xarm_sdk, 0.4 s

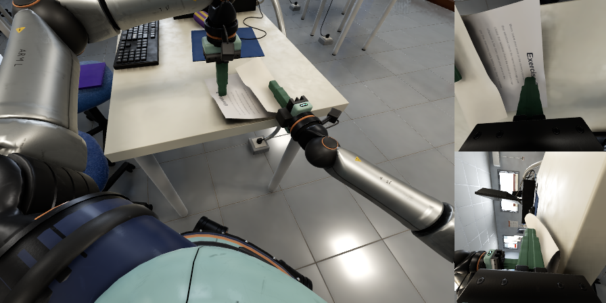R 538 135 769, 67 74 1, 0 1 -100, 0. L 468 257 753, 1 1 -100, -70 72 0, 0. Camera 101 35 1084, 49 27 -83, 49 -87 0
right.set_servo_cartesian([537.5, 134.7, 768.7, -89.7, 0.5, -42.3])
right.set_gripper_position(0)
left.set_servo_cartesian([468.4, 257.1, 753.1, 179.8, 0.9, -135.8])
left.set_gripper_position(0)

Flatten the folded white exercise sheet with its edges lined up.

right.set_servo_cartesian([539.4, 132.6, 770.2, -89.7, 0.6, -42.3])
left.set_servo_cartesian([468.3, 257.1, 749.1, 179.5, 0.9, -135.9])
left.set_gripper_position(2)
